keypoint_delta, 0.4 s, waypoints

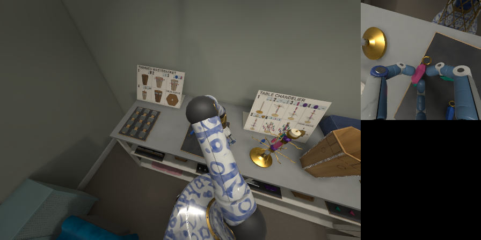R 289 714 357, 33 88 -33, -82 44 37, 24, tips 0 -21 133, 17 9 132, -17 10 132. Base. Head 20 52. Camera 1607, 0 79 62, 100 0 0

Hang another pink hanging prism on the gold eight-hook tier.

R532504545546453489552452435t500501499i499500500m500499500 B500500500
